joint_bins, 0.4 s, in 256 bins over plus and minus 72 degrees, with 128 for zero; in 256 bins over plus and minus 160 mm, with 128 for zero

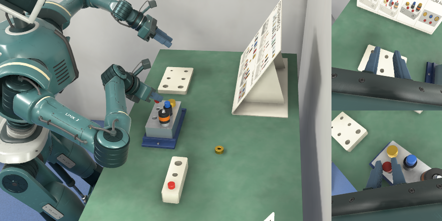R joints 73 36 -84 133 -143 72 62, 412 -6 972, 57 44 -69, 61 -79 0, 20. L joints 74 79 -73 135 -132 64 59, 469 274 1032, 76 -8 -64, -11 -99 0, 28. Torso joints 387. Base. Camera 460 -1263 1799, -1 82 -58, 100 -4 -8

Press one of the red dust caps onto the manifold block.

125 128 124 127 122 125 129 22 128 128 128 128 128 128 128 64 128 128 128 128
